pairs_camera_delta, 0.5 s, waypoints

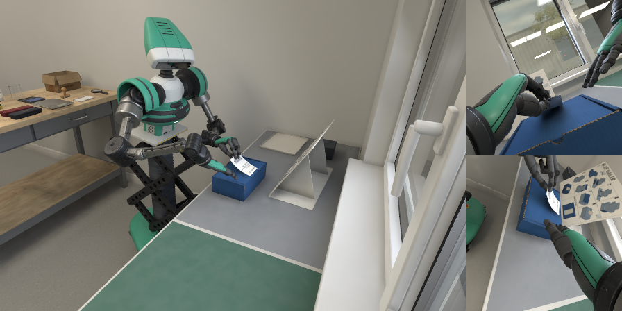R -86 116 1137, -9 92 39, 74 -20 64, 28, tips 55 104 75, 26 140 101, 5 153 102, -18 145 97, -40 123 85. L 9 8 1307, 50 80 -32, -55 58 60, 0, tips 15 -43 124, 23 -53 125, 6 -54 124, -10 -43 56, -22 -41 51. Base. Camera 710, 3 -90 -44

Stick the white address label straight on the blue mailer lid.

R: position x=+0 y=+0 z=+0 grip=+1 thumb thumb_x=+1 thumb_y=+0 thumb_z=-1 index index_x=+0 index_y=+3 index_z=-4 middle middle_x=+0 middle_y=+0 middle_z=+0 ring ring_x=+0 ring_y=+0 ring_z=+0 little little_x=+0 little_y=+0 little_z=+0 | L: position x=+0 y=+0 z=+2 rotation rx=-1.0 ry=-0.9 rz=+0.1 thumb thumb_x=+2 thumb_y=-14 thumb_z=-6 index index_x=-2 index_y=+8 index_z=-3 middle middle_x=-1 middle_y=+7 middle_z=-4 ring ring_x=+0 ring_y=+1 ring_z=+0 little little_x=+1 little_y=+1 little_z=+1 | base forward=+0 left=+1 turn_left=+0.0
